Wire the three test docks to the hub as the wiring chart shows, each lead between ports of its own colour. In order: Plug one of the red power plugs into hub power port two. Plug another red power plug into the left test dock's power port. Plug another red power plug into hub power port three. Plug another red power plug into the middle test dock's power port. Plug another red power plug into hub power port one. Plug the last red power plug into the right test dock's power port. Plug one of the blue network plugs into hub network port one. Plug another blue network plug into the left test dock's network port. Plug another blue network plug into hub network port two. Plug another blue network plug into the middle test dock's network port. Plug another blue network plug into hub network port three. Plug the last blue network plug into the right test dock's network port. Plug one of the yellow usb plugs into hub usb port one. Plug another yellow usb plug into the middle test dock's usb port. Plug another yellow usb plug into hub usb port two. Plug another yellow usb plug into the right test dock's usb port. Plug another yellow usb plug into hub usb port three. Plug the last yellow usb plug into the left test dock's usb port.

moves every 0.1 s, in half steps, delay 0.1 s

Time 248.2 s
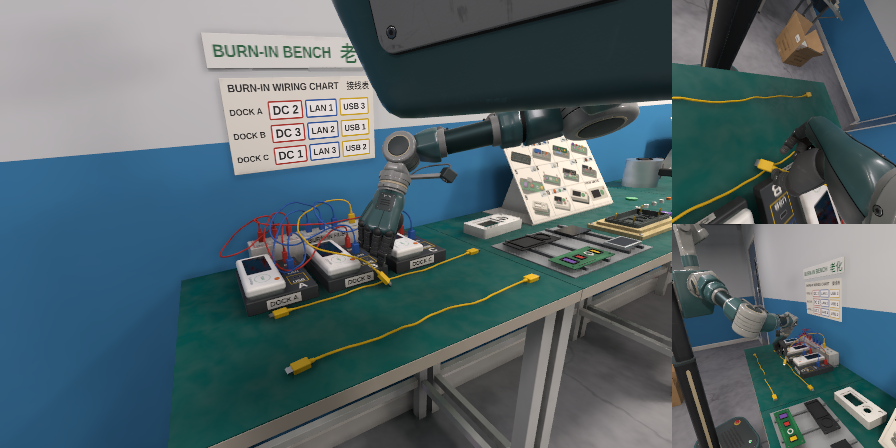C518 R521568400492598518455513412013t515527624i515567625m507544574r490540566l479539560e606498387

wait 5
R502498499
hold
hold
hold
R497512499
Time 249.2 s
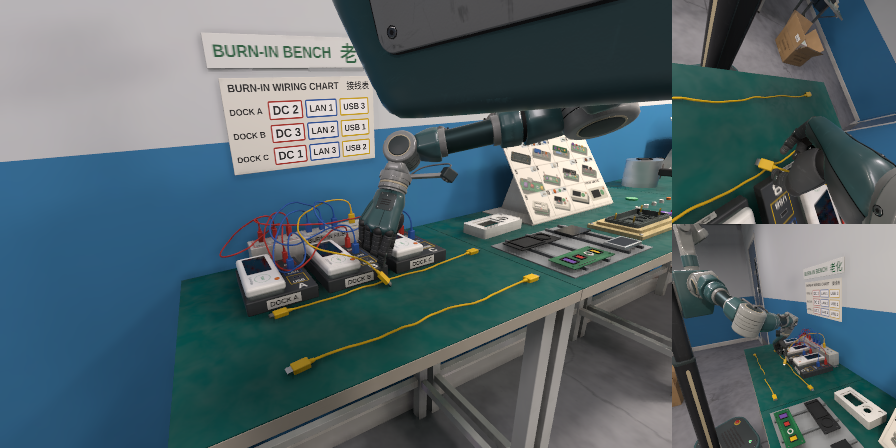C518 R521568400492598518455513412013t515527624i515567625m507544574r490540566l479539560e606498387

R496524501
R495532504500502500500
R495530504
R496528501
R497524499500500500500
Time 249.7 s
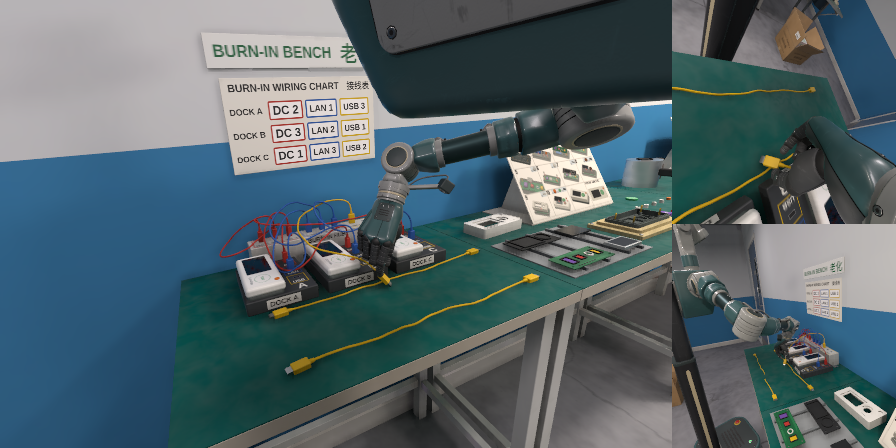C518 R520574402493598518454513412013t515527624i515567625m507544574r490540566l479539560e604502386

R498522501
R498518501
R500512500
hold
hold
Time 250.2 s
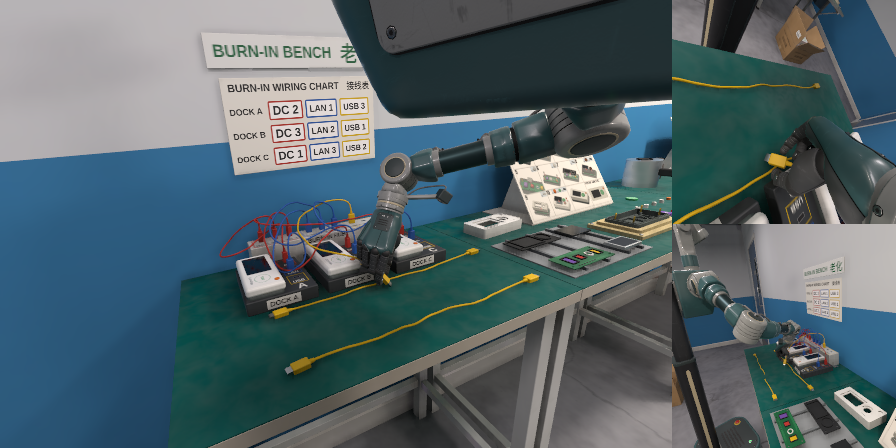C518 R520579402492598518454513412013t515527624i515567625m507544574r490540566l479539560e602505385

hold
R497500497498498490500
R493502498497496480500
R489502500497494475500
R493502498498494479500
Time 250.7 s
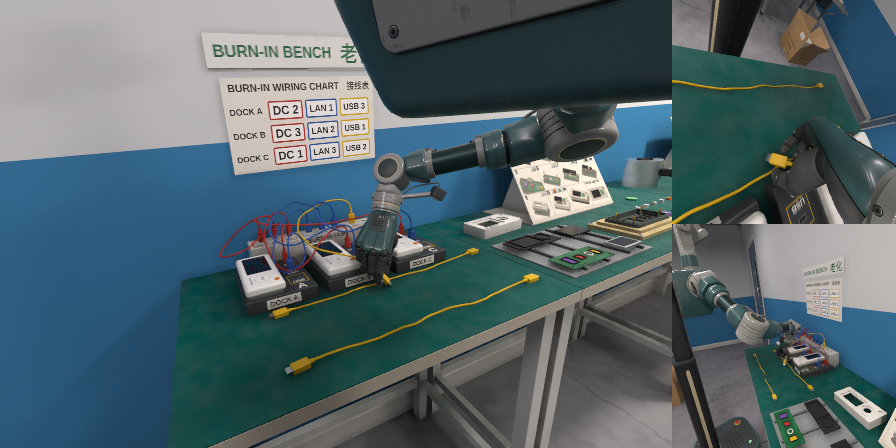C518 R520579402501599516457515411013t515527624i515567625m507544574r490540566l479539560e599507386

R497500497499498487500
hold
hold
Rt500503500i500497500
Rt500505500i500495500
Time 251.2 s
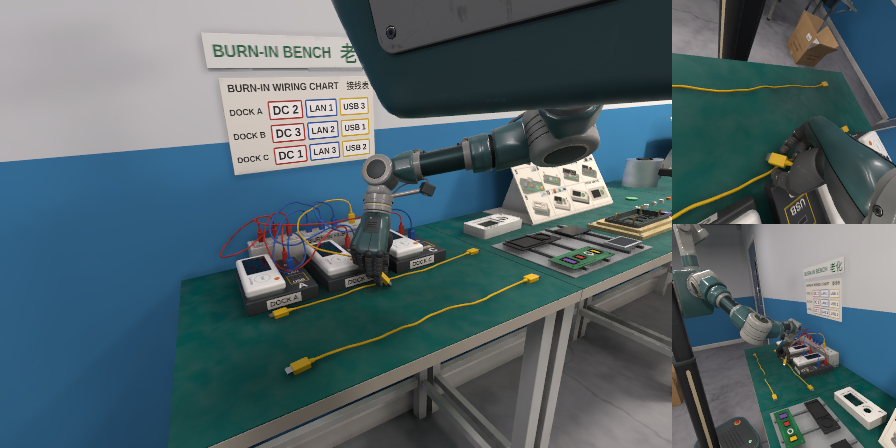C518 R519580402508598516459518410013t515527624i515567625m507544574r490540566l479539560e594509388

Ri500495500
Rt500504500i500495500
Rt500504500i501495500
Rt500501499i500497499
Rt501506498i501493497m500500499r500500499l500500499
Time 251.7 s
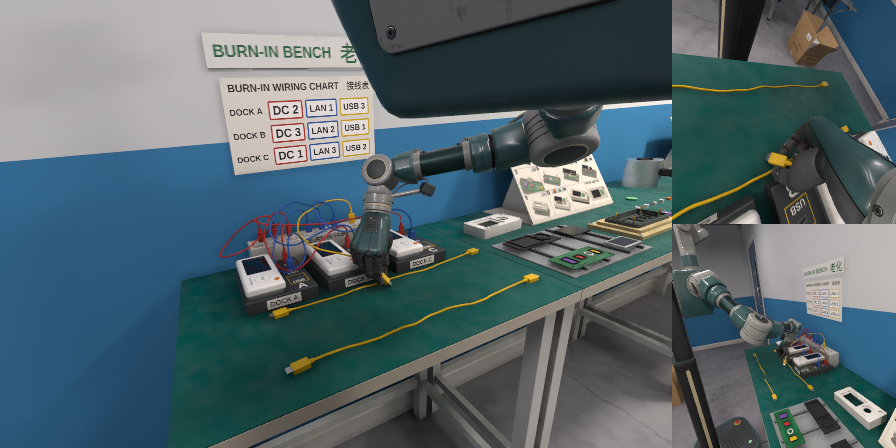C518 R519580402508598516459518410006t515531625i515561626m507543574r490540566l479539560e594509388

Rt501511497i502489496m500500497r500500497l500500497
Rt501514496i502487496l501500497
Rm500500497r500500497
Rm500500497r500500497l501501498
Rm500500497l500500498
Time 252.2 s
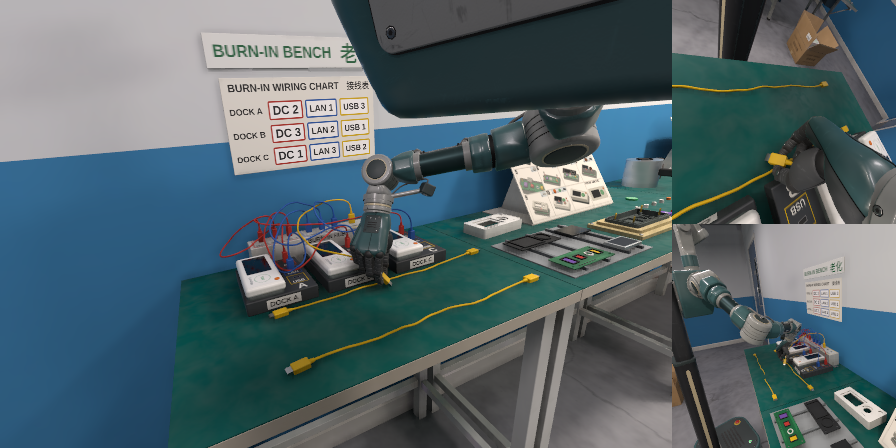C518 R519580402508598516459518410004t515533624i516560625m507544571r490540563l479539557e594509388

Rm500500497r500500497l500500498
Rm500500497r500500497l500500498
hold
R499496498t502514496i503485495m500500497r500501498l500501498
R497482499t502516495i503484494m500500497l500501498
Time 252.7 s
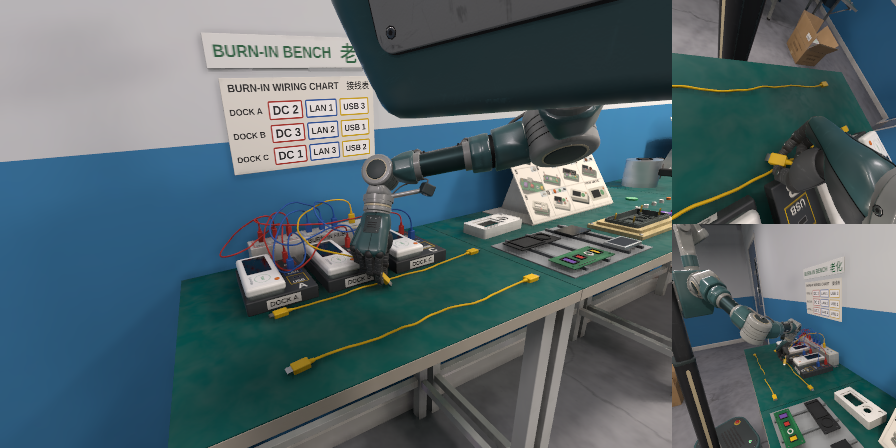C518 R519580402508598516459518410004t515533624i516560625m507544567r491540559l479540553e594509388

R494462500m500500497r499501498
R485434499508502503500i502484494m500501498r499501499l500501499
R479418502516508509500l500501499
R483426506524522517500
R494450511526534522500r500502499
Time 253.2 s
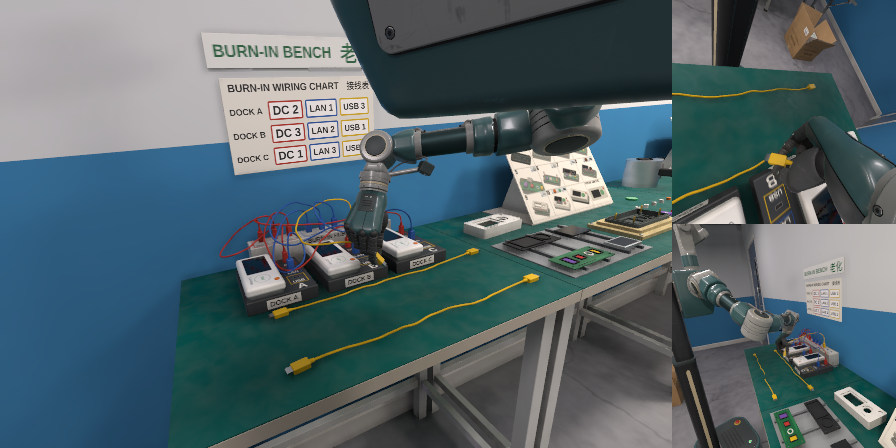C518 R516566403505597523455523414004t515533624i516559625m507545563r490541557l478542551e596504390

R498470516523540527500
R495482521521544528500
R491490527516542530500
R490496530513538534500
R493500533514534537500
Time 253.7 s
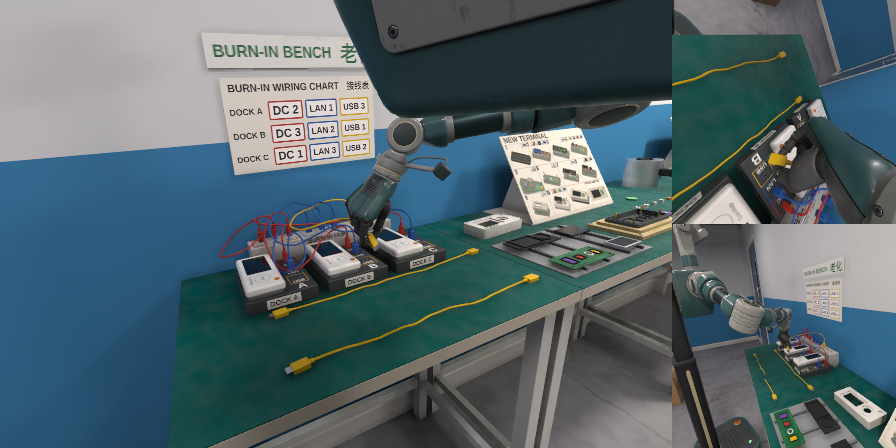C518 R514560410494591540423521440004t515533624i516559625m507545563r490543556l478542551e609494387

R495504532517530539500
R494508530522524536500
R493512526526522533500
R493524520526522524500
R495534515521522516500
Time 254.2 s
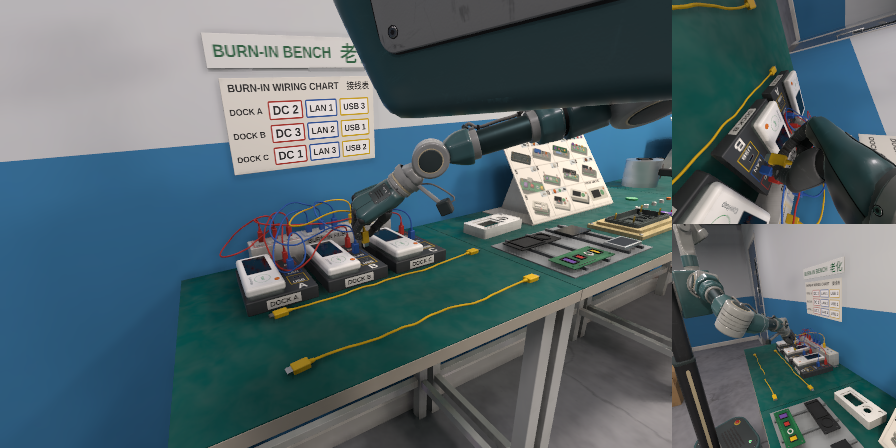C518 R512561419479578558407503462004t515533624i516559625m507545563r490543556l478542551e617494379

R498536507514516508500
R501532502
R500520500
hold
hold
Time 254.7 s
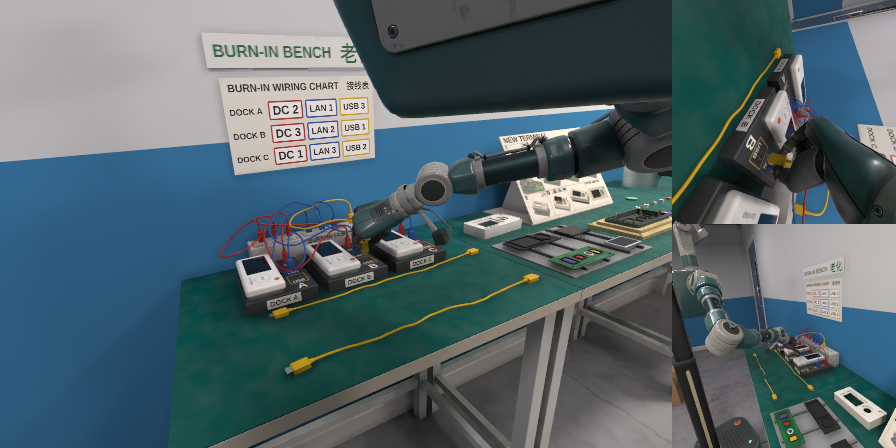C518 R512568421480572566404501471004t515533624i516559625m507545563r490543556l478542551e616509367

R499500496
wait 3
R498504494500498500500
R498510494498498501500
R498514494
R501512497
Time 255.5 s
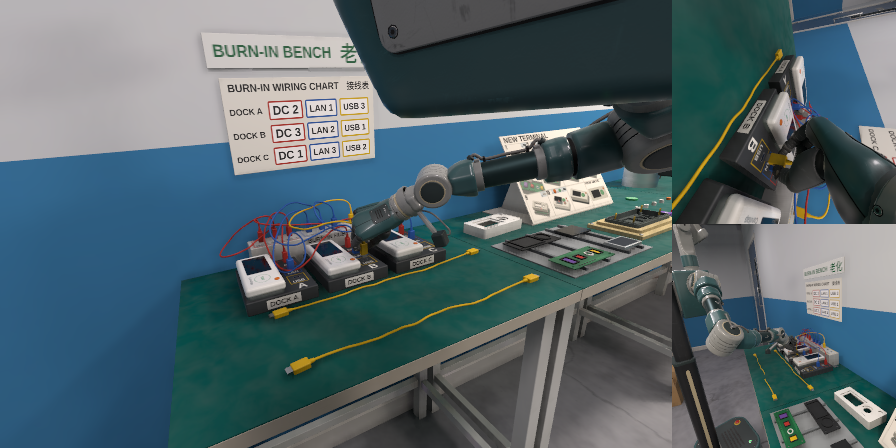C518 R511569421480573566405500470004t515533624i516559625m507545563r490543556l478542551e615509367

R500508496
R501506497
hold
hold
hold
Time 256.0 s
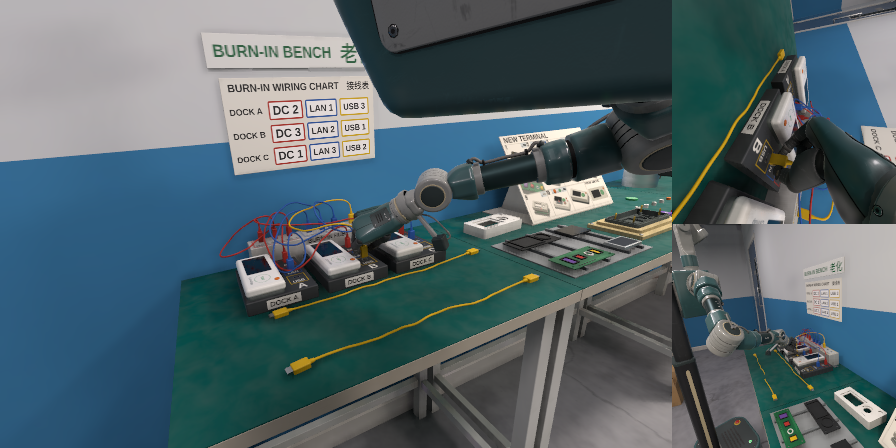C518 R511571421479573565405500470004t514533624i516559625m507545563r490543556l478542551e615510367

R501502497495500498500
R501502497488500496500
R499502498485500495500
R500502500485500495500t503514496i503485495
R501502497
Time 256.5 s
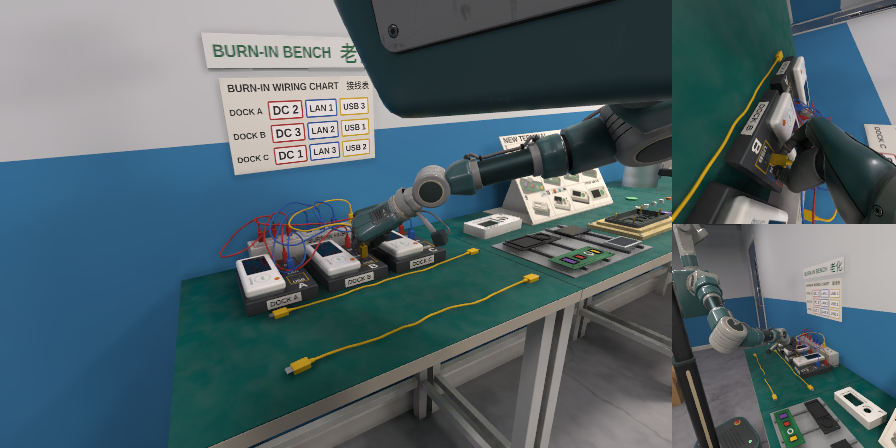C518 R511571421481577561405500470004t514533624i516559625m507545563r490543556l478542551e615507371

hold
hold
R500504496499500498500
Ri501485495
hold
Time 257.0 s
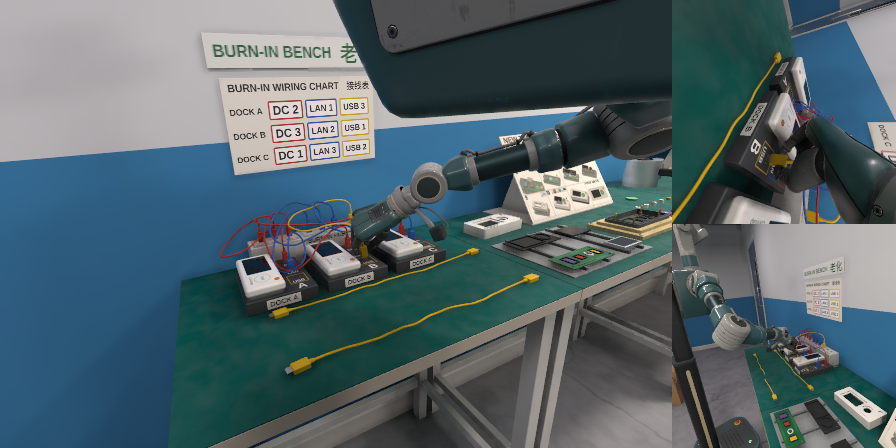C518 R511571421482579558405500470004t513533624i517560626m507545563r490543556l478542551e614505374

R503502497
R503504497t503517494i503482493
R504510499498500501500t505527489i505472487
R506518498499500503500t505531486i506469484
R508522499499500503500i506468484
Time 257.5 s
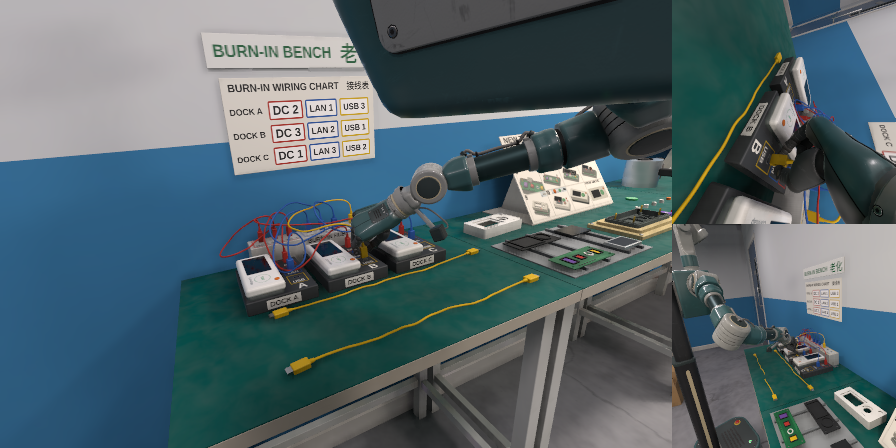C518 R511571421481580558405499470003t512534623i516560626m507545563r490543556l478542551e614505374

R509526496497500503500
R510524498
hold
hold
hold
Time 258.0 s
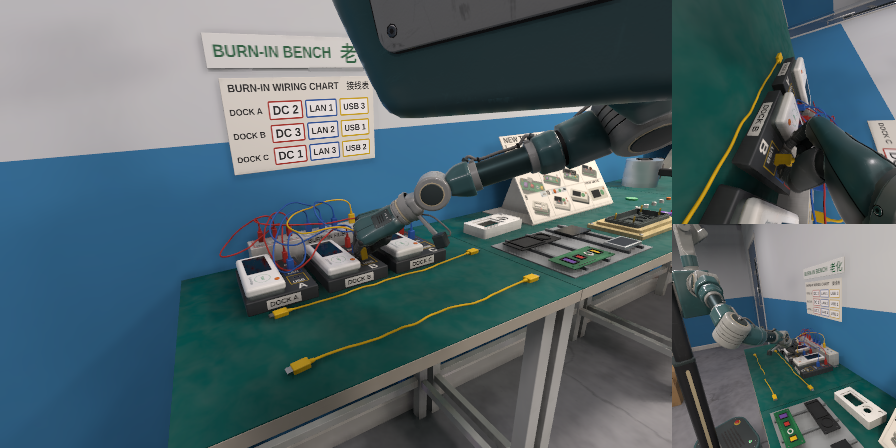C518 R512574421478579557405496470001t509536622i516560626m507545563r490543556l478542551e614504374

hold
R510512498
R512514498
R512514498
R512516498
R510518498
hold
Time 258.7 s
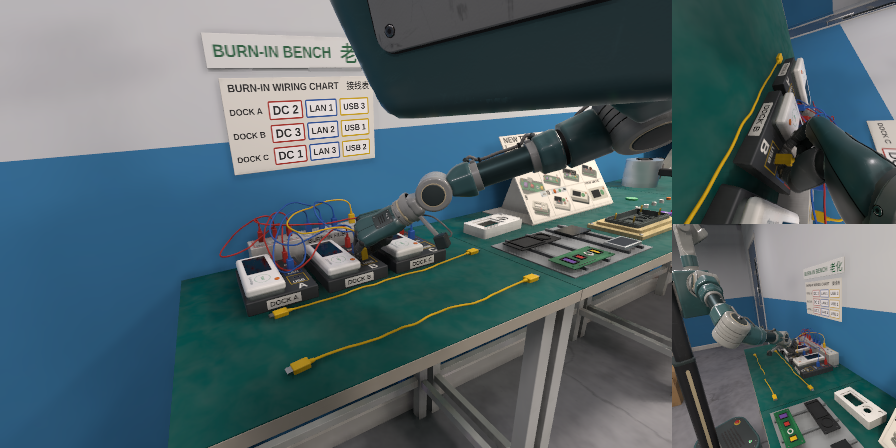C518 R512574420478579557405495470001t509537622i516561626m507545563r490543556l478542551e615503374

hold
hold
hold
R513518499
R515518499
R516518498
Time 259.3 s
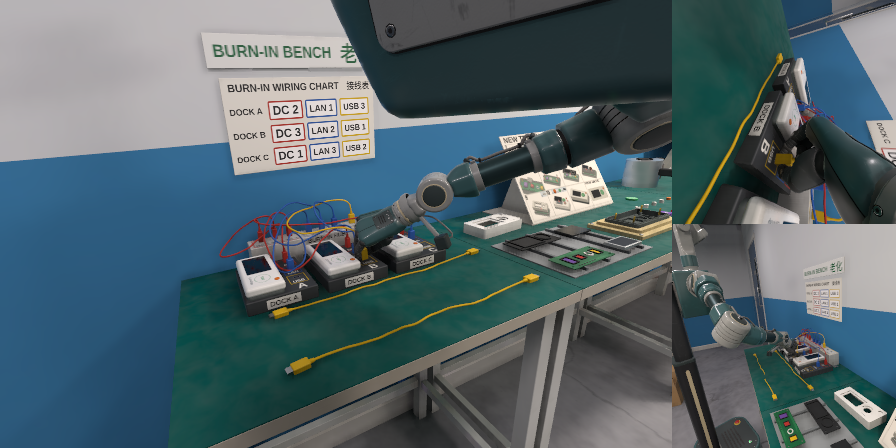C518 R512574420477579557405495470001t508537622i516562626m507545563r490543556l478542551e615503374

R516518498
hold
hold
hold
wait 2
R510510498t508521492i505470487m500500499
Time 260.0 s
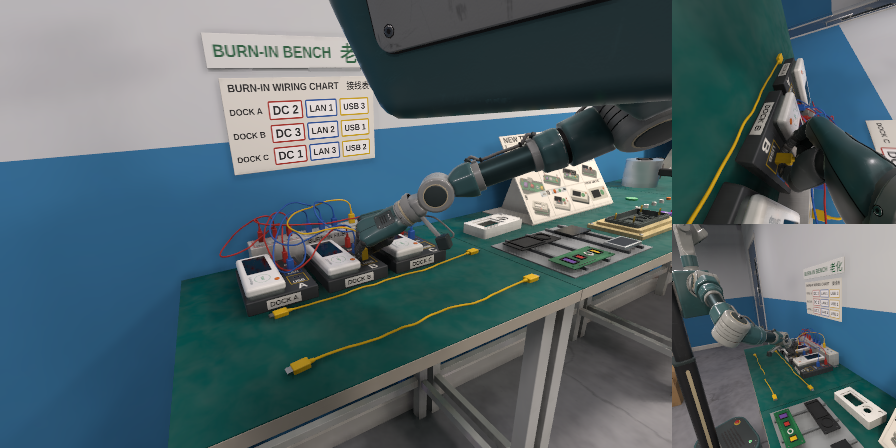C518 R513574420477579557405494469001t509538622i515563626m507545563r490543556l478542551e615502375

R506502498t508518494i505472489
R502496499t507511497i503479493m500500502r500499502l500499501
R501492497t506499500i501493497m499500505r500498506l500499503
R503486492t505491501i500502499m499497508r500498505l501497506
R507476485500500496500t504490501i500503499m500499509r500499508l501498507
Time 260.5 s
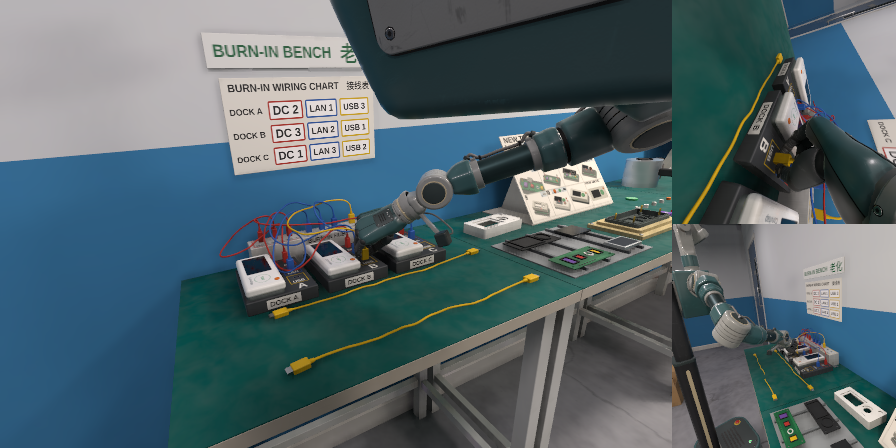C518 R513574421479580556405496470004t513535623i515564626m506545566r490541560l478541553e615503375

R511454472504498483500t501491501i499503499m500500506
R513432461506496470500t500496501r500499503e512480498
R519412461504482454500m500500502r500500501e504432544
R531404464496468439500e487390582
R545414472492456430500m500500501e476390584
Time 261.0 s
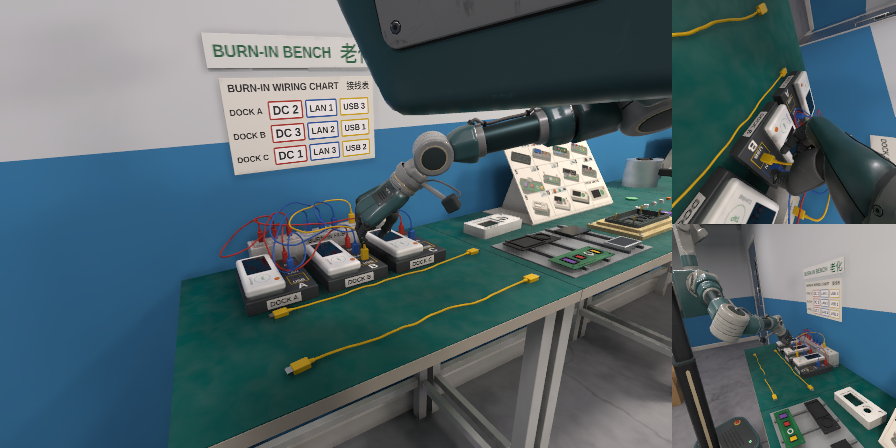C518 R517558413494582558410520462014t515526625i515567625m506543574r490540566l479539559e618497376

R557432476492448428500e474436555
R564448476493444432500
R569460474493446436500
R573474472494448445500
R575484471492450452500
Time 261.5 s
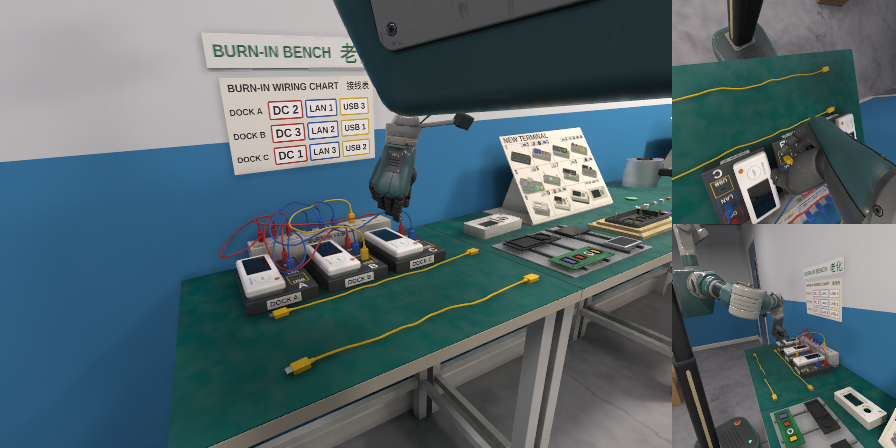C518 R533544407517581556458557429014t515526625i515568625m506543574r490540566l479539559e612482389

R577490473491454459500
R580492474486460465500
R583498477480466469500
R581500477477472473500
R579506476473476474500
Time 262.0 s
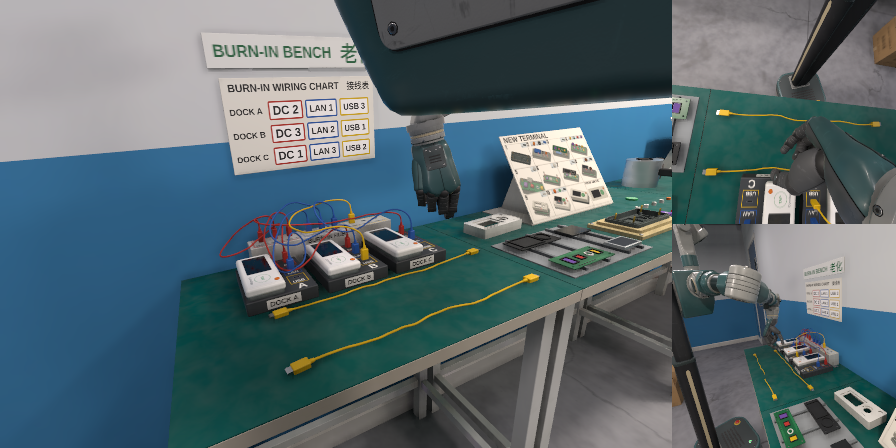C518 R554542401522582553505554416014t515526625i515568625m506543574r490540566l479539559e615470390

R577510477471480475500
R573518478470484473500
R568526482470486473500
R561542481471484470500
R556556485476484466500
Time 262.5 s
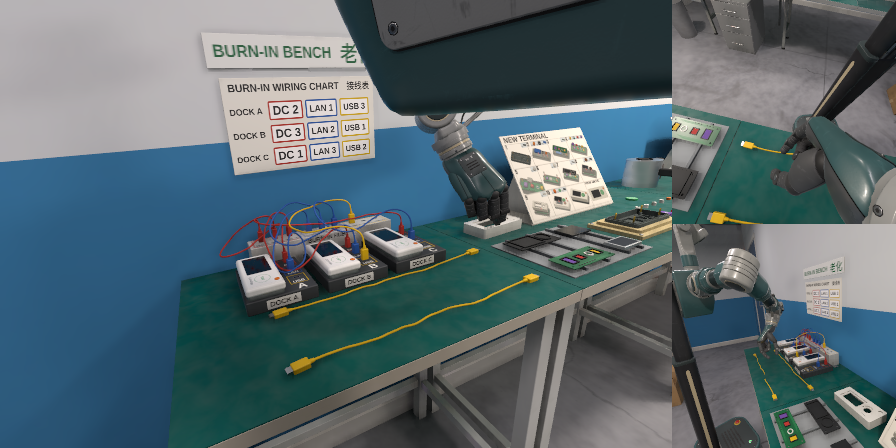C518 R573547395533587536530527408014t515526625i515568625m506543574r490540566l479539559e615460390

R554572484481484467500
R551582489484486470500
R545580495487492477500
R534572506489498487500
R523556510
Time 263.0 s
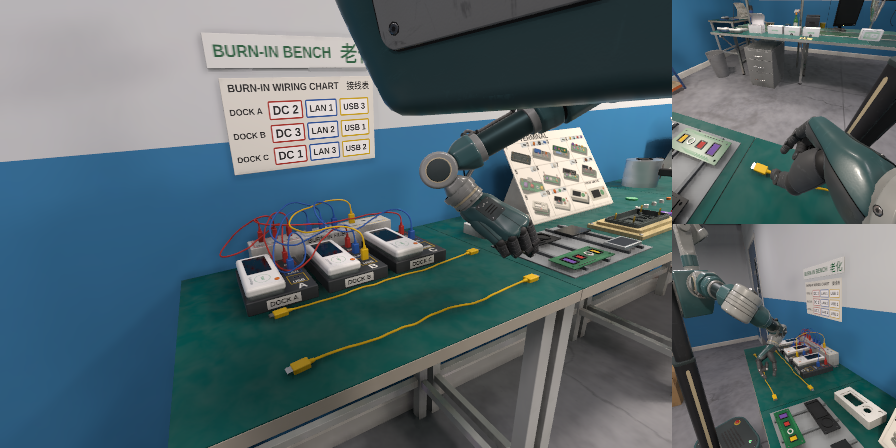C518 R587565393551582527543503410014t515526625i515568625m506543574r490540566l479539559e615483386

R515540507
R509522501
hold
R499502498
R499500498500502500500
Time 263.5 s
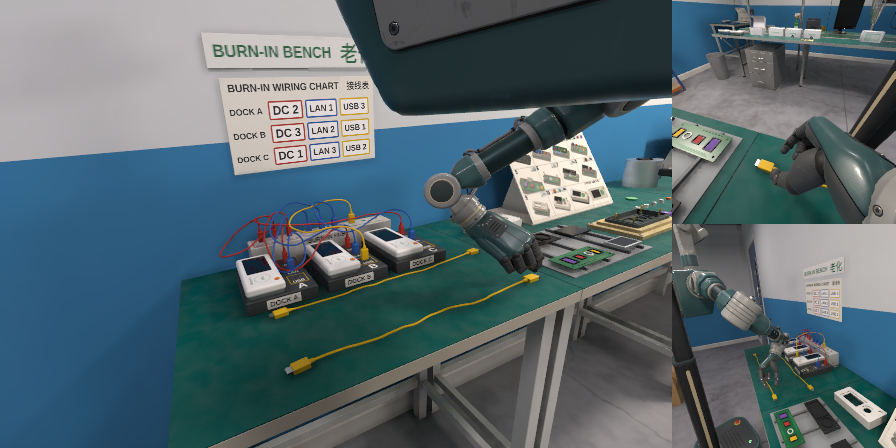C518 R590573395551582525543501410014t515526625i515568625m506543574r490540566l479539559e614489385

hold
hold
R508512503500502500500
R516526509499504498500
R521534511
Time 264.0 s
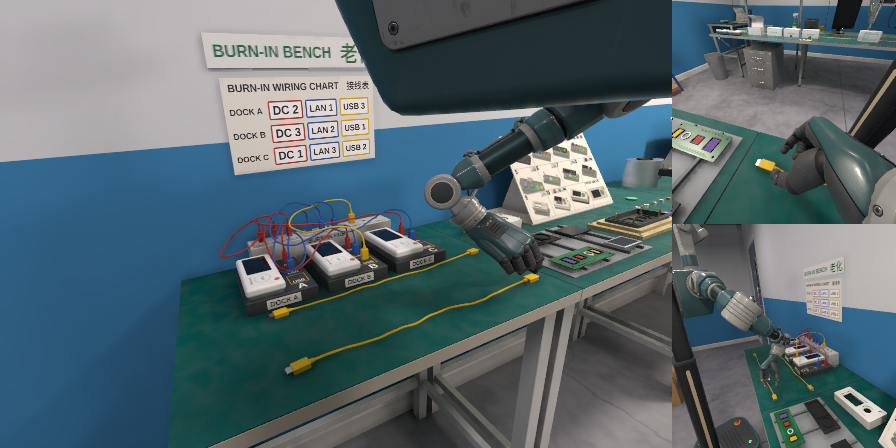C518 R591575395552582524541500409014t515526625i515568625m506543574r490540566l479539559e614489385

R519532510
R515530505
R511524502
R506514500
hold
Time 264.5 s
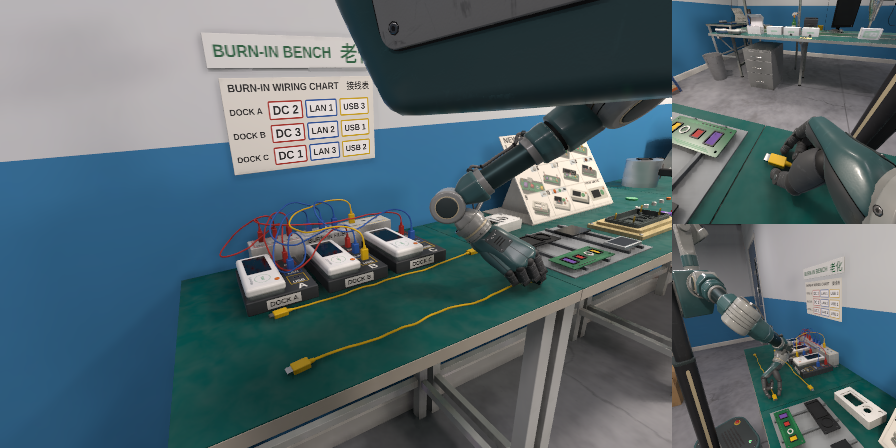C518 R595582398553582523541500409013t516527625i515568625m506543574r490540566l479539559e613493384

Rt499505500i500497501
hold
R502506499500502500500i500496500
Rt499507500i501493500
hold
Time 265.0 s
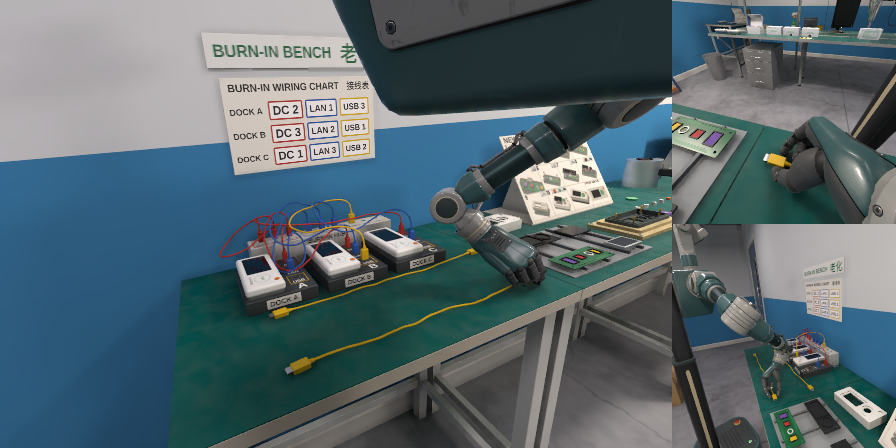C518 R595582397553582523540500408010t516530625i515566626m506543574r490540566l479539559e613493383

R504508499t499507499i501492499
Rt499508499i501490499
Rt499508499
R503508503t499504498i501494498
Rt499509496i501490496m500500498r500500498l500500499
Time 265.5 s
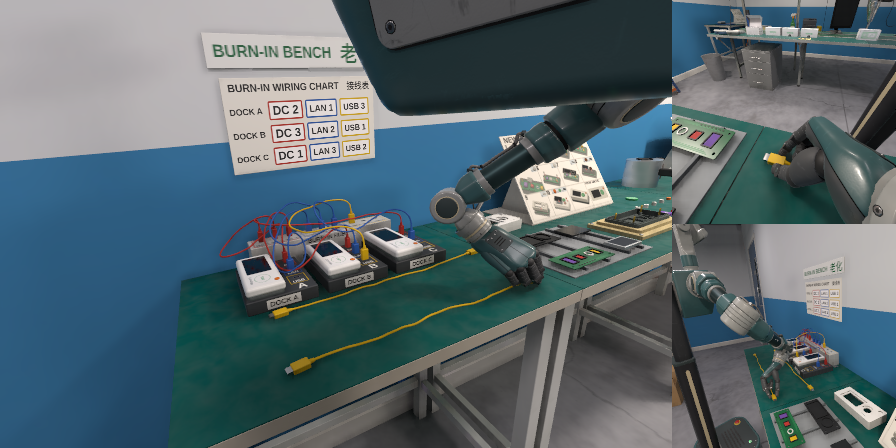C518 R595582397553582522540499408004t516534626i515563627m506543574r490540566l479539559e613493383

Rt500514495i502485494m500500497r500500497l501500497
R500496500t501516495i503481494m500500497
R496476500i503481494m500500497r500500497l501501497
R488444496503502501500t501516495m500500497r500500497l501500497
R474410495503506503500t501512496i502487496m500500497l500500498
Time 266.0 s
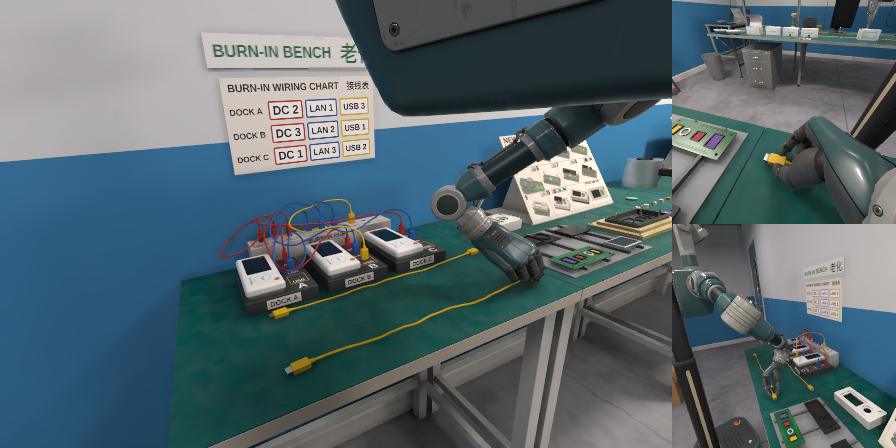C518 R595579397553582523540500408003t516535625i515561626m507544571r490540562l479539556e613492384

R465390503501516508500t501511497i502489497m500500497r500500497l500500498
R460384519500528517500t501513496i502488496m500500497l500501498
R459392533500538523500t501514495i502486495m500500497r500501497
R457404540501540525500t501516495i502484495m500500497l500501498
R451420545502540527500t502517494i503483494m500500497
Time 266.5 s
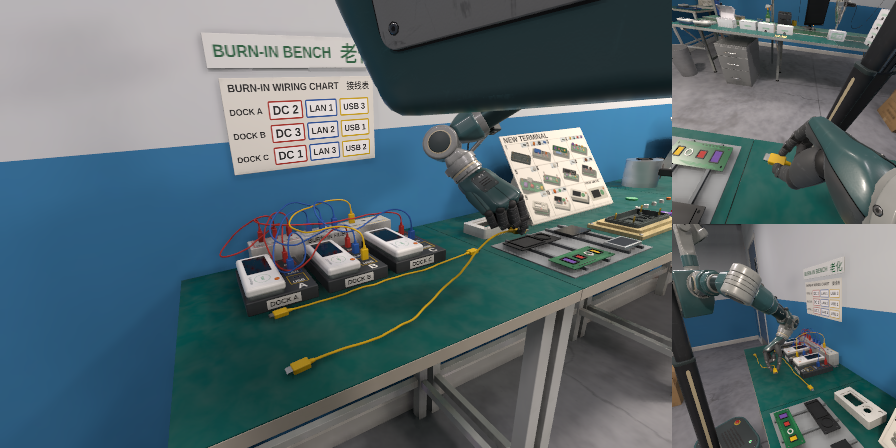C518 R586553401546588514520505402003t516535625i515561626m507544566r490541558l479540552e616470389

R443436552504540528500r499501498l500501499
R435452559506538528500m500501498
R431466565507538529500r500501499l500501499
R428478568510536532500
R425486572513536534500
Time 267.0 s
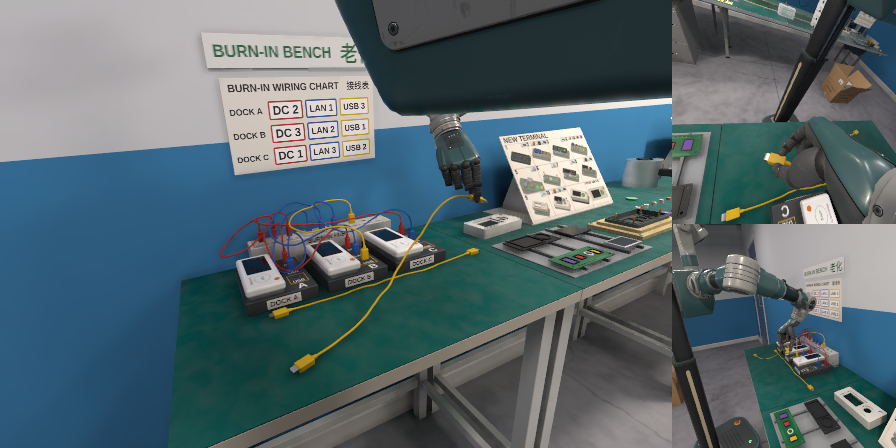C518 R569540416526596505484510402003t516535625i516562626m507545563r490542556l478542551e615463390

R422492571515536535500
R419494569519536538500
R419498569525536542500
R419500569528538545500
R420506571531538548500
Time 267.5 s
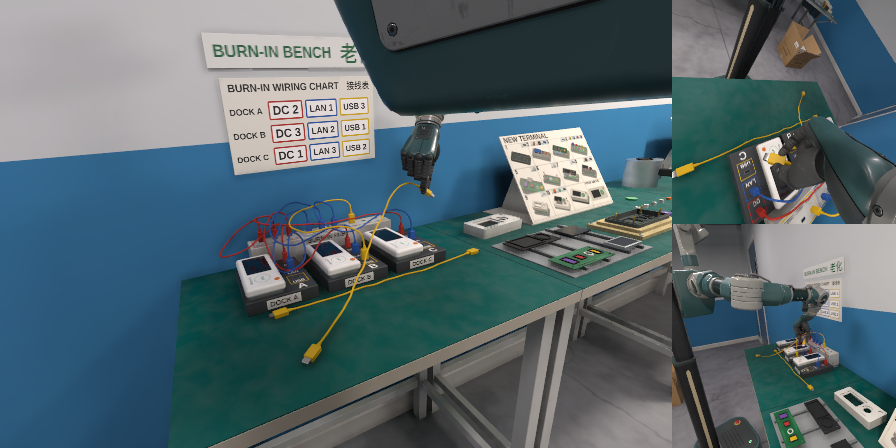C518 R548538435496598517450513414003t516535625i516562626m507545563r490542556l478542550e612475391

R418512572534538549500
R418520570538540550500
R415526569543540550500
R419532563544538547500
R424542553545536545500
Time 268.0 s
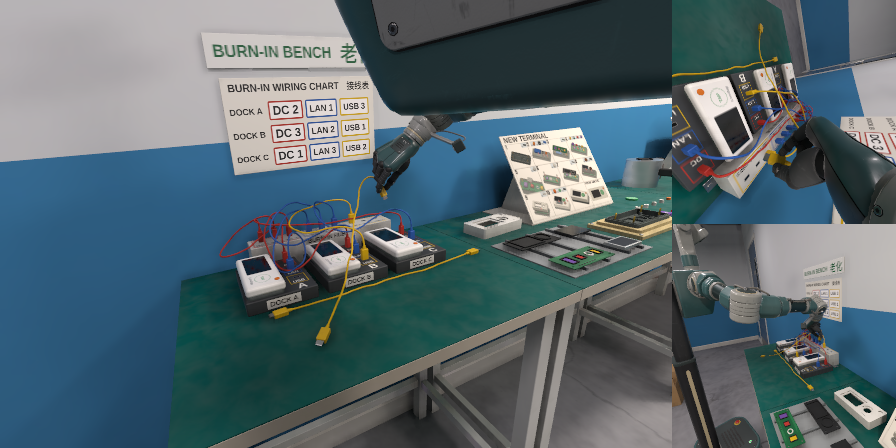C518 R526542456469580552420507441003t516535625i516562626m507545563r490542556l478542550e612485388

R442554537538528537500
R465560520527518526500
R486554508516508515500
R497546499
R500530496t502512496i501487496r499501499
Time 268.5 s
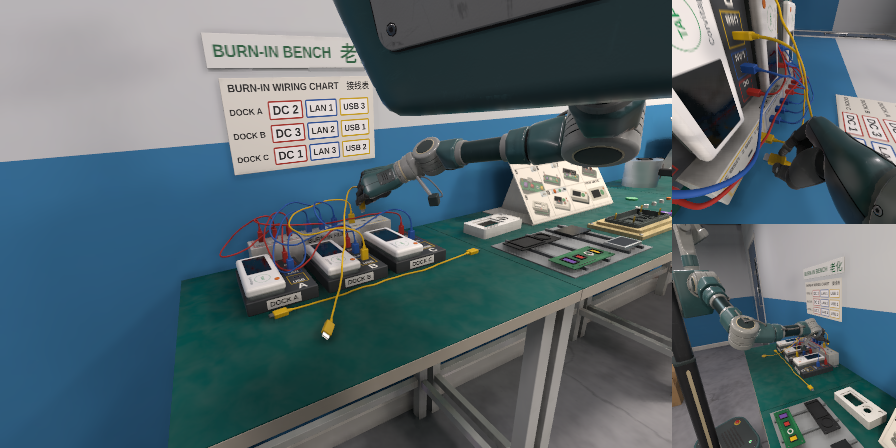C518 R516554464464557574410498457003t516535625i516561626m507545563r490542556l478542550e605509379

R500516496t502508498i501491498r499501500
Rm500500501l500500501
Ri501491497r500500501
hold
hold
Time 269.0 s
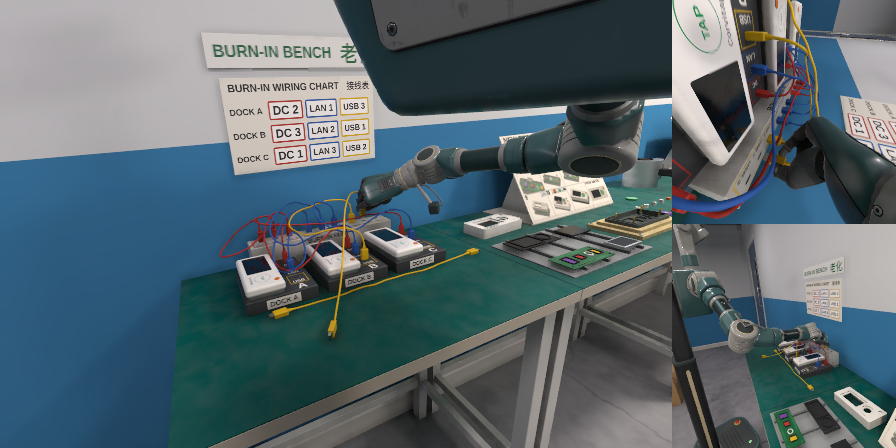C518 R516557464463557574410499457004t517534625i515562626m507545563r490543557l478542551e604512378

hold
hold
hold
R499500498500500494500
R500504500498498488500
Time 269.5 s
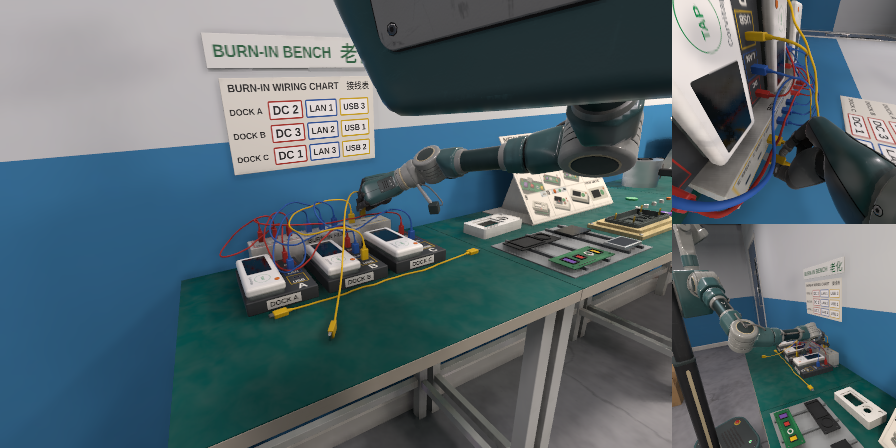C518 R516558464464557574410499457004t517534625i515561626m507545564r490543557l478542551e604512378

R499506498498498490500
R499510498500500494500
R500510496
R500508496t499509497m500500501l501500501
R500506496
